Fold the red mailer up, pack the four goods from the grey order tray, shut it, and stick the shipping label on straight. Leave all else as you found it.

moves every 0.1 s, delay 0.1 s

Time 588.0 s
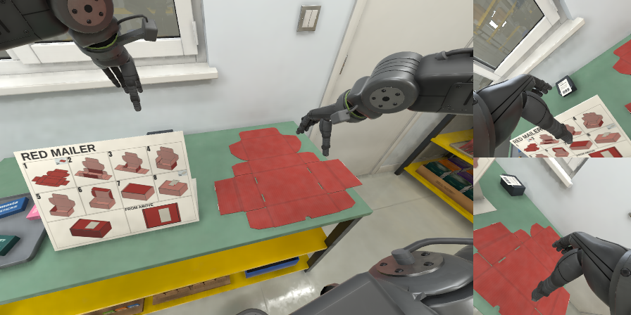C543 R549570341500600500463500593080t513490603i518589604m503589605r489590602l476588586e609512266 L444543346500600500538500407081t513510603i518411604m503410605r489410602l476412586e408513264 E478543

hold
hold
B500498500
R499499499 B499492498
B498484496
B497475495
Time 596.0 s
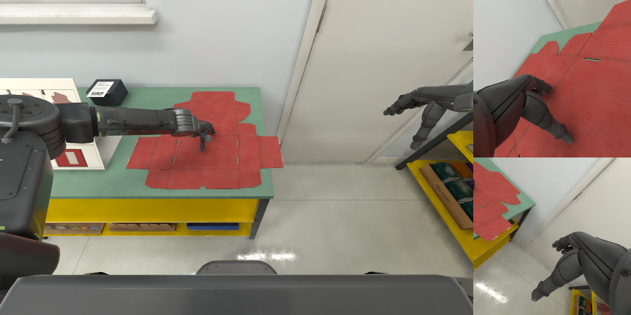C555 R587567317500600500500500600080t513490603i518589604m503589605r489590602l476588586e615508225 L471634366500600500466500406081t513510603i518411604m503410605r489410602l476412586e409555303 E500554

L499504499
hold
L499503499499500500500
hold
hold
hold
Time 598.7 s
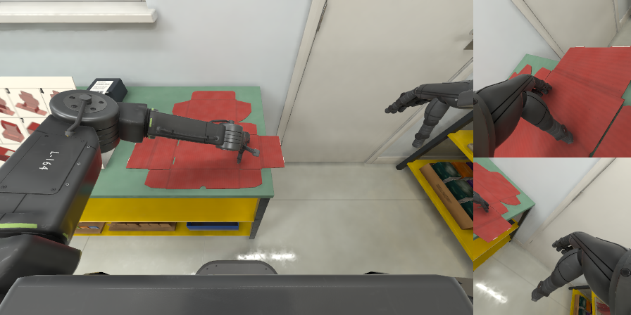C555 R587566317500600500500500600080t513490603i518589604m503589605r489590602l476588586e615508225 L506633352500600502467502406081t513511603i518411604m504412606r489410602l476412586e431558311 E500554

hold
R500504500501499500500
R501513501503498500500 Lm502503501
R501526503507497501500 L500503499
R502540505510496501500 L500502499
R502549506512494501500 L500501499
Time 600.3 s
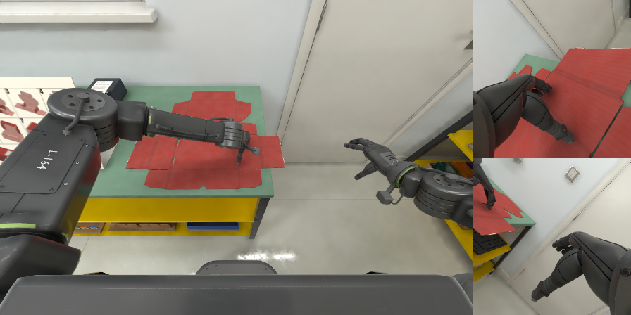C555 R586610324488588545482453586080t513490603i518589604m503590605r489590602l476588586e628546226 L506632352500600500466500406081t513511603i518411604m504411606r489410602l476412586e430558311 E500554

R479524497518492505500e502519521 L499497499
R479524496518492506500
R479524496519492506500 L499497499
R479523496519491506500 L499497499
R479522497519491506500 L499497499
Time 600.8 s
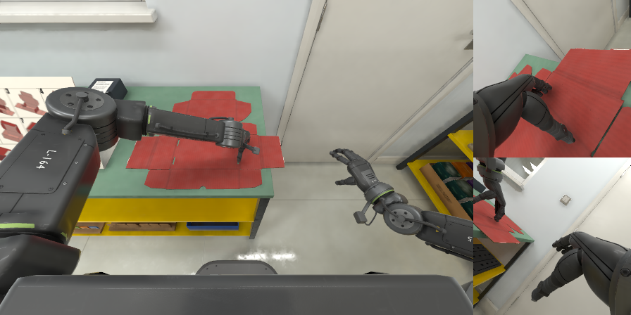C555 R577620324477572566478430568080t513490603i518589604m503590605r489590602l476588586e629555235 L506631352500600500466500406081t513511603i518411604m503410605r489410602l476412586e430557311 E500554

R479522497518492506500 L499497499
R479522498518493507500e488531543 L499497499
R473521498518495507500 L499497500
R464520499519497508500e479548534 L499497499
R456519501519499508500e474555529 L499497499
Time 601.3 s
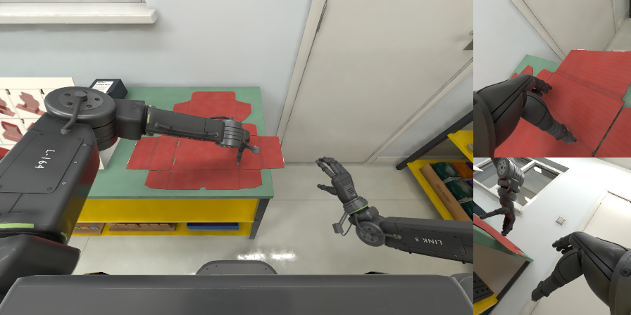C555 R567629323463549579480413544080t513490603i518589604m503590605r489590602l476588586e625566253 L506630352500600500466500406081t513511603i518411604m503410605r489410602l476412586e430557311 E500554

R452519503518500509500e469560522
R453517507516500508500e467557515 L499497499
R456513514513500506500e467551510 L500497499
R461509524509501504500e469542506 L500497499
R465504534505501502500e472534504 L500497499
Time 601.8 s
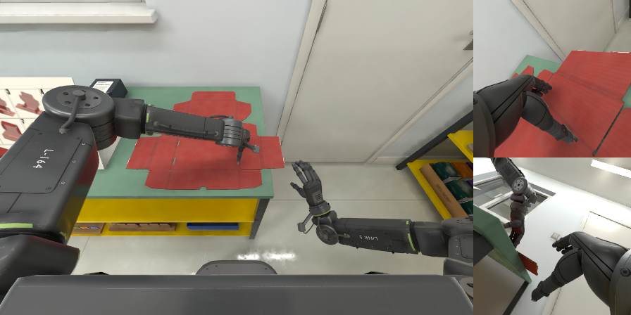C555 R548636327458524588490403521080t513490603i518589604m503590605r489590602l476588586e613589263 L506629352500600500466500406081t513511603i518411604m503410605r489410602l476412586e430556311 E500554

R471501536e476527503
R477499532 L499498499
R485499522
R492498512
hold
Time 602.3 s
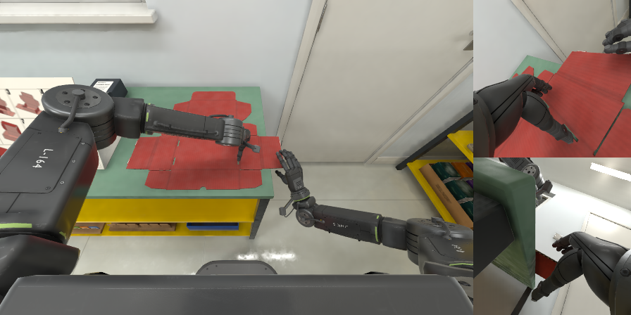C555 R538636340458520589491402518080t513490603i518589604m503590605r489590602l476588586e603600265 L506629352500600500466500406081t513511603i518411604m503410605r489410602l476412586e430556311 E500554

hold
R499499500
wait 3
R499499498
L499498498
hold
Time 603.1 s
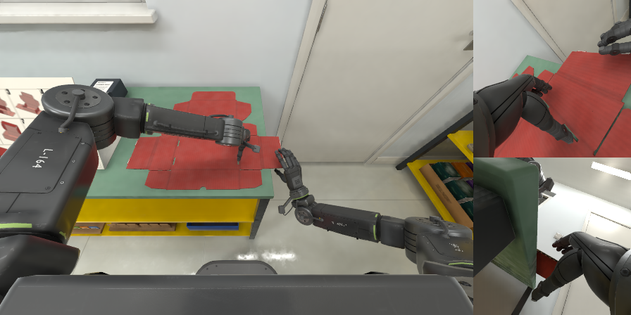C555 R537636341458521588491402519080t513490603i518589604m503590605r489590602l476588586e602601266 L506629352500600500466500406081t513511603i518411604m503410605r489410602l476412586e430556311 E500554

hold
hold
hold
Rt500504501i500495501m500495500r500495500l500497502
hold
Ri500495501m500495500r500495500l500497502
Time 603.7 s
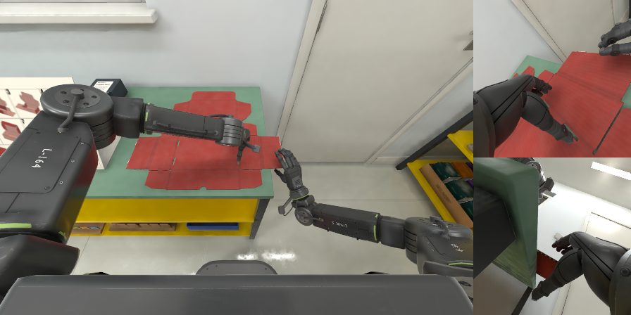C555 R537636341458521588491402519080t513491604i518586605m503587605r490587602l476587587e602601265 L506629352500600500466500406081t513511603i518411604m503410605r489410602l476412586e430556311 E500554

Rt500507500i500495500m500495500r500495500l500496502
Rt500506500i500495500m500495500r500495500
Rt500505500i500496500m500495500r500495500l500497502
Rt500505500i500496500m500495500r500495500
Rt500506500i500495500m500495500r500495500l501497501
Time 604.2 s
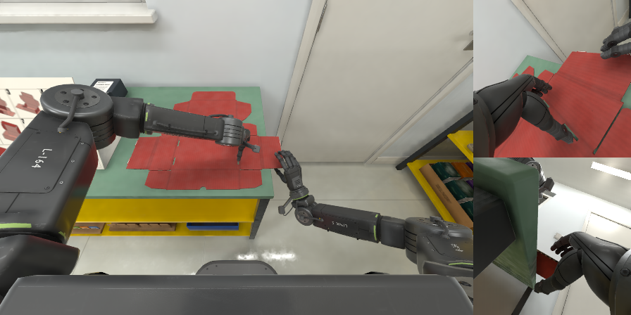C555 R537636341458521588491402519067t513499604i518579605m503580605r490580602l476582589e603601265 L506629352500600500466500406081t513511603i518411604m503410605r489410602l476412586e430556311 E500554

Rm500495500r500495500l501495502
Rt500505500i500496500m500495500r500495500l500495502
Rt500505500i500495500m500495500r500495500l500495501
Rt500505500m500495500r500495500l500495500
Rt500505500i500495500m500495500r500495500
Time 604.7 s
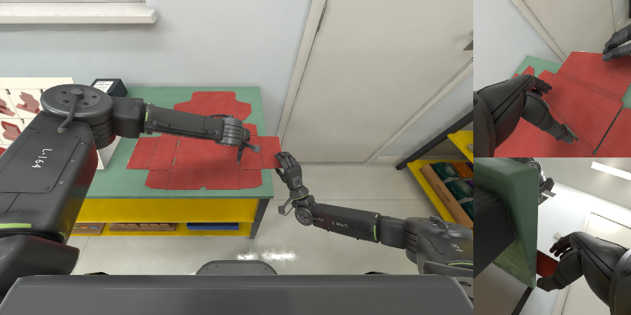C555 R537636341458521588491402519052t513507604i518572605m503572605r490572602l477573592e603601265 L506629352500600500466500406081t513511603i518411604m503410605r489410602l476412586e430556311 E500554

Rt500504500i500495500m500495500r500495500l500497500
Rt500504500i500495500m500495500r500495500l499495500
Rt500504500i500495500m500495500r500495500
Rt500504500i500495500m500495500r500495500l500496500
Rt500504500i500495500m500495500r500495500l500495500
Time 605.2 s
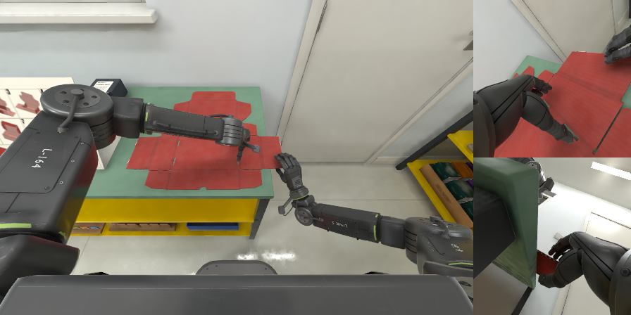C555 R537636341458521588491402519039t513513604i517565605m504565605r490565602l477566592e603601265 L506629352500600500466500406081t513511603i518411604m503410605r489410602l476412586e430556311 E500554

Rt500504500i500495500m500495500r500495500l500495500
Rt500504500i500495500m500495500r500495500l500495500
Rt500504500i500495500m500495500r500495500l500495500
Rt500504500i500494500m500495500r500495500l500495500
Rt500504500i500494500m500495500r500495500l500495500
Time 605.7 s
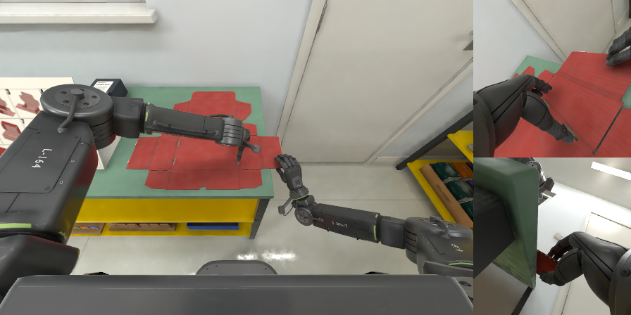C555 R537636341458521588491402519025t513519604i517557605m504557605r490557602l477559592e603601265 L506629352500600500466500406081t513511603i518411604m503410605r489410602l476412586e430556311 E500554

Rt500504500i500494500m500495500r500495500l500495500
Rt500505500i500494500m500495500r500495500l500495500
Rt500505500i500494500m500495500r500495500l500494500
Rt500505500i500494500m500495500r500495500l501494500
Rt500505500i500494500m500495500r500495500l501494500
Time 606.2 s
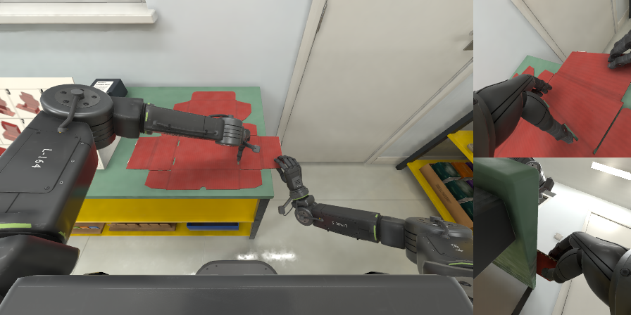C555 R537636341458521588491402519011t513525605i517548606m504549605r490549602l476551592e603601265 L506629352500600500466500406081t513511603i518411604m503410605r489410602l476412586e430556311 E500554

Rt500505500m500495500r500495500l500494500
Rt499505500i500499499m500495500r500495500l500496500
Rt499505500m500495500
Rt500505500i500500499m500500499
Rt500503499i500495499m500498499r500496500l500496500
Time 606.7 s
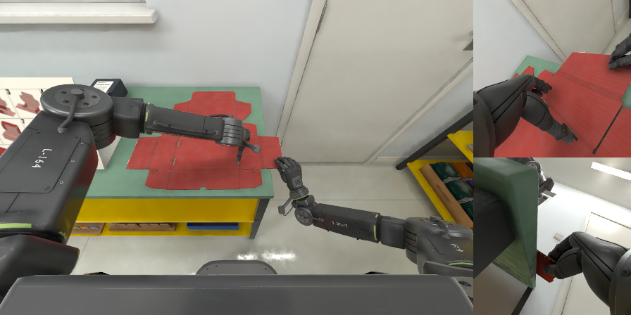C555 R537636341458521588491402519001t512531605i518546606m503544606r490543603l477544592e603601266 L506629352500600500466500406081t513511603i518411604m503410605r489410602l476412586e430556311 E500554

Rt501509496i500492498m500496497r500495500
Rt502514494i499490497m500494497r500497498
Rt502516494r501496498
Rm500496498
Ri499491496r501498499
R500499499t501515494r500497499
R504497498
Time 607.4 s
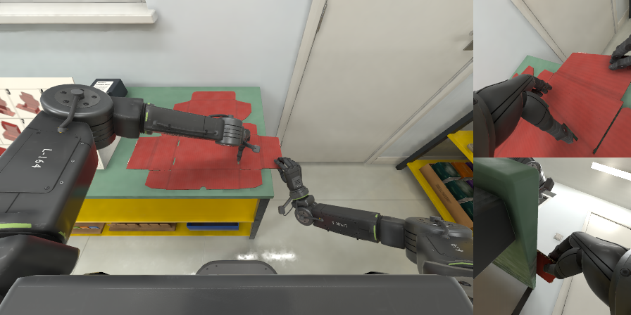C555 R537636341458521588491402519000t513532604i517544606m503543605r490541603l477540592e602601266 L506629352500600500466500406081t513511603i518411604m503410605r489410602l476412586e430556311 E500554

R510496496
R518496493
R524498490
R527498489i500492497m501497499r501496498
R528498489e513493485
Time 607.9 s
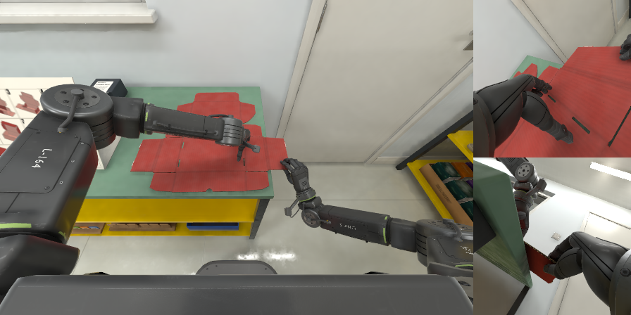C555 R544635339458521588491402519000t512532604i517543605m503543605r489541603l477540592e606598264 L506629351500600500466500406081t513511603i518411604m503410605r489410602l476412586e430556311 E500554

R527499489
R528500489
R528500488
R529500488e510494485
R528500488
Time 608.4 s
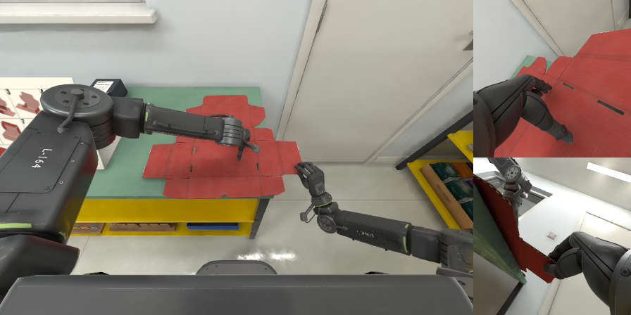C555 R556635334458521588491402519000t513532604i517543605m504543605r489541603l477540592e611594258 L506629352500600500466500406081t513511603i518411604m503410605r489410602l476412586e430556311 E500554

R528500488
R527500488e508494486
R527499489
R523499490
R518499492
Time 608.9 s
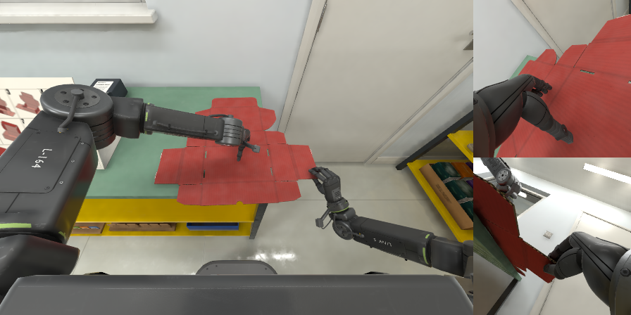C555 R568636329458521588491402519000t513532604i517543605m504543605r489541603l477540592e615591252 L506628352500600500466500406081t513511603i518411604m503410605r489410602l476412586e430556311 E500554

R510499496
R505499498
Rt501515494m500498499r502495498
hold
R499499499
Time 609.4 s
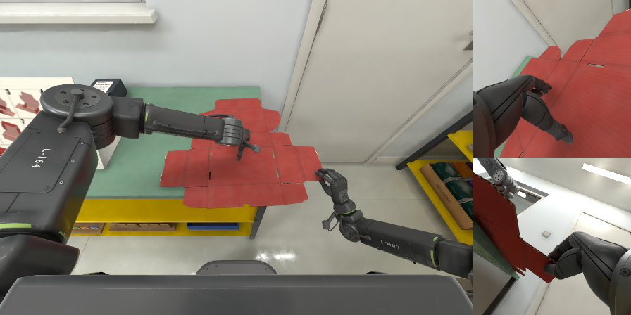C555 R572636328458521588491402519000t513531604i517543605m503543605r489541603l477540592e617590250 L506628352500600500466500406081t513511603i518411604m503410605r489410602l476412586e430556311 E500554

hold
R499499499500501500500e499503496
R501499499500502500500
R502500499
R503500499500503500500e499504494
R502500500
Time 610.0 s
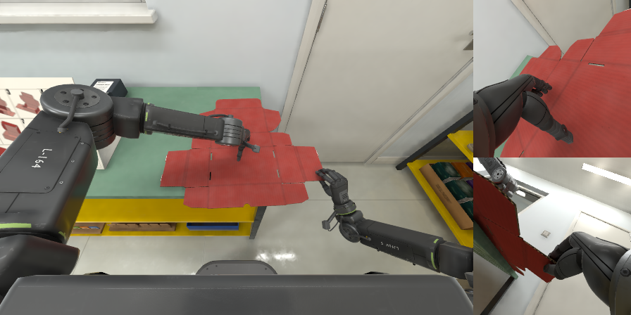C555 R572636328460521589491402519000t513531604i517543605m503543605r490541603l477540592e617590249 L506628352500600500466500406081t513511603i518411604m503410605r489410602l476412586e430556311 E500554

hold
R500499499500501500500
R500499499
hold
Rm500499500
Rt501512496i500494498r500496498 L499500499
Rt500504499i500498499r500499499 L499501499
Rt500499500i500501500m500500499r500501500 L499503498500499500500
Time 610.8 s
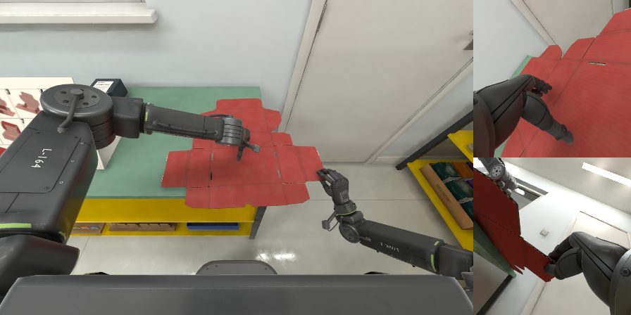C555 R573636328461521590492402519000t513531604i517543606m503543606r489541603l477540592e616591248 L506629352500600500466500406081t513511603i518411604m503410605r489410602l476412586e429556311 E500554

Rt500499500m500501500l500502500 L499505497
Rt500499500i500502500m500503500r500502500l500503500 L499506496500498500500
Rt500498500i500503500m500503500r500503500l500504500 L498507496
Rt500495500i500508500m500508500r501507500l500507500 L498507496
Rt500490500i500513500m500512500r500514500l499516500 L498508495500498500500
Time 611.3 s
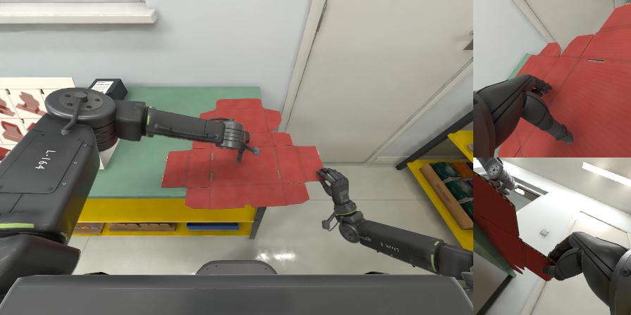C555 R573636328462521590492402519005t512528605i517546605m503546605r489544603l477543592e616591248 L505631351500600500468500405081t513511603i518411604m503410605r489410602l476412586e430557311 E500554

Rt500486500i500517500m500517500r501516500l500520500 L499508495
Rt500483500i500518500m500518500r500517499l500519500 L499506496
Rt500482499i500518500m500516500r500516500l500520499 L499504497501499500500
Rt500481500i500518500m500518500r500519500l500518498 L498504498500499500500m500501501
Rt500481499i500518500m500519500r500519500l501517495
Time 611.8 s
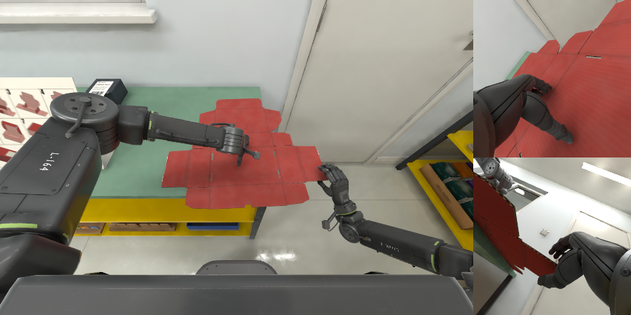C555 R573636328462521590492402519050t512507605i517570606m503569605r490567603l476572592e616591248 L505633350500600501470501405081t513511603i518411604m503409604r489410602l476412586e430560311 E500554

Rt500485499i500516499m500518500r500519499l501512495
Rr500513499l500508496 Lt499500500
Lm500503502
hold
R501500495
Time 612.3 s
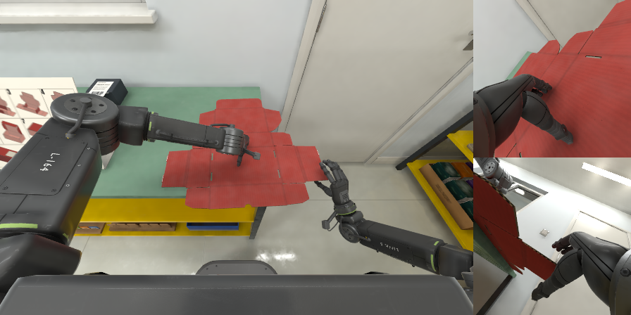C555 R573636329462521590492402519080t513490603i517587605m503590606r490590602l476587586e616591248 L505633350500600502470501405081t513511603i518411604m504409605r489410602l476412586e430560311 E500554

R505500487e503499489
R511500476e505496480 Lm500503501
R518499465e508492473 L499503498
R519499458499499499500e510486472
R516500456496499498500e511483473 Lm499504501
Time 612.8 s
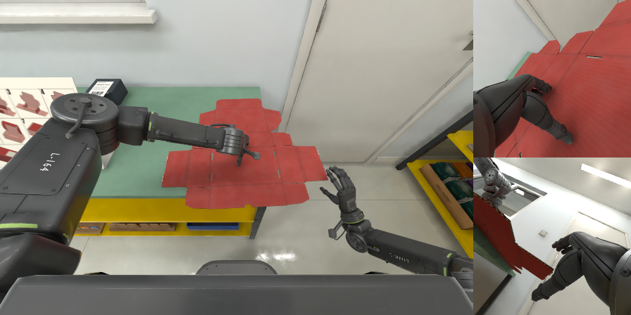C555 R578636320462521590492402519080t512489603i517587605m503590606r490590602l476588586e618590243 L505633350500600502470502405081t513511603i518411604m504409605r489410602l476412586e430560311 E500554

R508502459492497496500
R500504463488495494500
R493506466486494492500
R490507467484493491500 Lm500505502
R490507468483493491500
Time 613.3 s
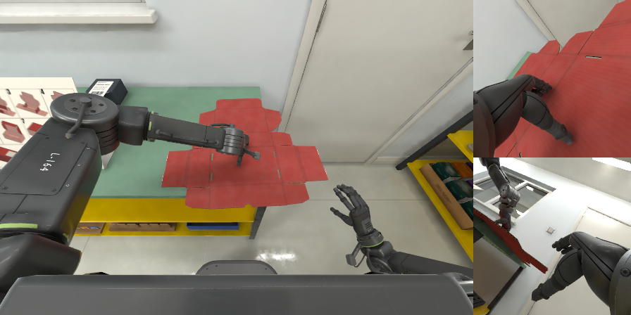C555 R579638303459537584483407533080t512489603i517588605m503590606r490590602l476588586e623579235 L505633350500600502470501405081t512511603i518411604m503409605r489410602l476412586e430560311 E500554

R490506468483493491500
R489507469483493491500
R486507470483493491500 Lm500506501
R481507475483494490500
R474505481483496489500
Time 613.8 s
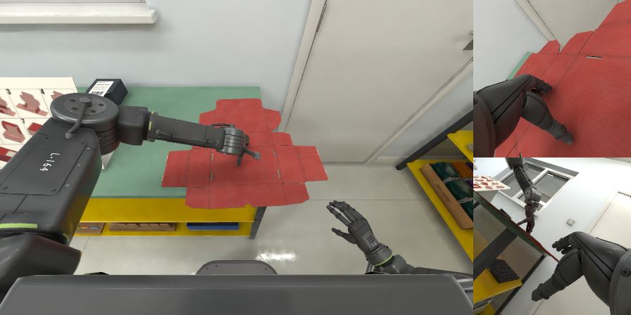C555 R574642290459562567467421552080t512489603i517588605m503590606r490590602l476588586e627567235 L505633350500600502470502405081t512511603i518411604m503409605r489410602l476412586e430560311 E500554

R469503486483497488500
R465502488483497488500
R464502489483497489500 Lm500506501
R463503490483497489500
R463503490483497489500
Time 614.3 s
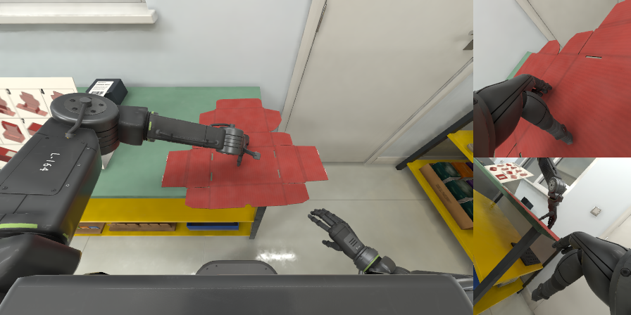C555 R562645284469582547454443568080t512489603i517588605m503590606r490590602l476588586e628561236 L505633350500600502470502405081t512511603i518411604m503409605r489410602l476412586e430560311 E500554

R462502489483497488500 Lm500507502
R462501489483497488500
R463501488483496489500
R466502489484496490500
R472502490487497492500
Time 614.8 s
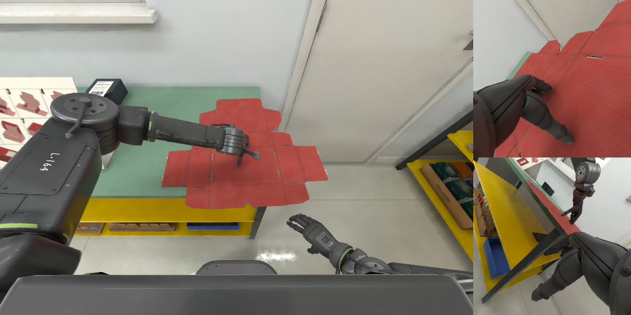C555 R547647279483596524444470577080t512489603i517588605m503590606r490590602l476588586e627567236 L505633350500600502470502405081t512511603i518411604m503409605r489410602l476412586e430560311 E500554

R480501493491497494500 Lm500508502
R489500495
hold
R498500499499500499500 Lm500508501
hold
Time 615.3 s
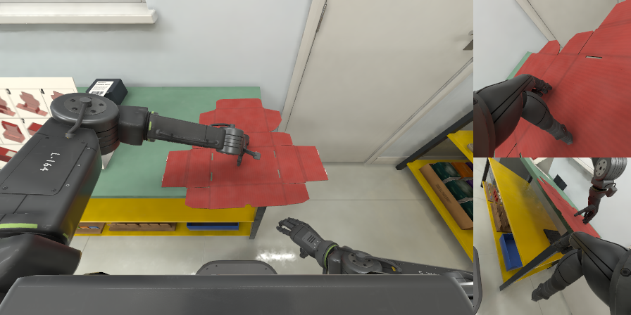C555 R541647276489598514440482578080t512489603i517588605m503590606r490590602l476588586e625574236 L505633350500600502470502405081t512511603i518411604m503410605r489410602l476412586e430560311 E500554

hold
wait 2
Rt511507502i501505498m500502499
Rt538531499i502517492m500510498r499506498l500501499 Lm500508502
Rt550556485i503524486m500526491r498512496l498503498
Rt537574468i504529478m500529487r497524487l494509493 Lm500509502
